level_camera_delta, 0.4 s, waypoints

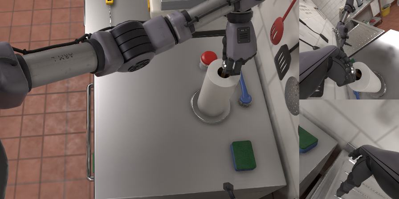R 299 999 92, 0 100 0, 100 0 8, 96, tips 15 -12 123, 26 105 124, 5 106 125, -16 106 122, -40 102 103. L 216 777 478, 1 100 0, -10 0 100, 25, tips 16 -24 124, 22 -64 125, 5 -65 126, -12 -42 56, -28 -39 51. Camera 1983, -1 90 43, 100 1 0

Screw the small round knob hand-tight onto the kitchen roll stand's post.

R500500500500500500500 L501501501500490501503t500502500i500498500m500499500r500501500l500500501
